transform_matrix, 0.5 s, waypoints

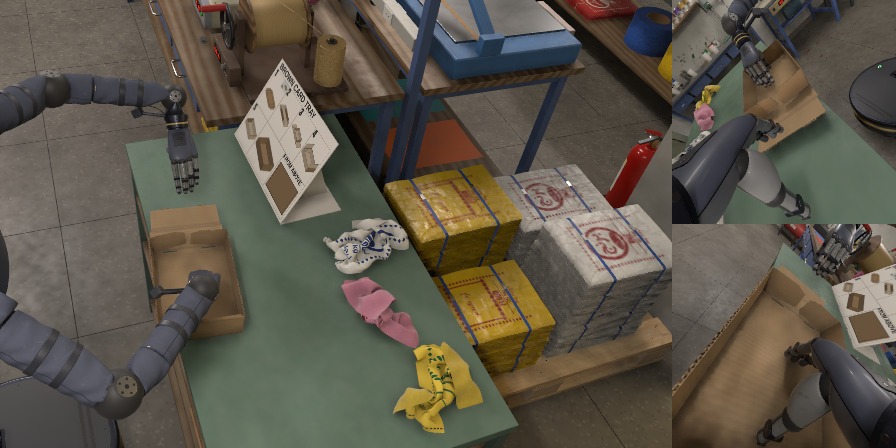R 522 -55 855, 1 4 -100, 22 97 4, 96, tips 15 -14 122, 21 106 124, 5 106 126, -13 107 122, -28 105 102. L 563 343 923, 0 -4 -100, 7 100 -4, 96, tips 15 12 123, 21 -106 124, 4 -107 125, -13 -107 122, -28 -105 102. Base. Camera 314 -1115 2270, 33 62 -72, 93 -36 11
right matrix: -0.975 0.221 0.014 0.522 0.222 0.974 0.039 -0.055 -0.005 0.042 -0.999 0.855; gripper: 0.096; thumb: 0.015 -0.014 0.122; index: 0.021 0.106 0.124; middle: 0.005 0.106 0.126; ring: -0.013 0.107 0.122; little: -0.028 0.105 0.102
left matrix: -0.998 0.067 -0.001 0.563 0.067 0.997 -0.037 0.343 -0.001 -0.037 -0.999 0.923; gripper: 0.096; thumb: 0.015 0.012 0.123; index: 0.021 -0.106 0.124; middle: 0.004 -0.107 0.125; ring: -0.013 -0.107 0.122; little: -0.028 -0.105 0.102
base: 0.000 0.000 0.000

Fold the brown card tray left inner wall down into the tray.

right matrix: -0.976 0.219 -0.008 0.521 0.219 0.976 0.021 -0.056 0.012 0.019 -1.000 0.836; gripper: 0.090; thumb: 0.015 -0.006 0.123; middle: 0.003 0.111 0.126
left matrix: -0.996 0.084 -0.007 0.564 0.084 0.996 -0.017 0.344 0.005 -0.018 -1.000 0.902; thumb: 0.015 0.012 0.124; middle: 0.003 -0.106 0.126; ring: -0.012 -0.107 0.122; little: -0.029 -0.105 0.102
base: 0.000 0.000 0.001
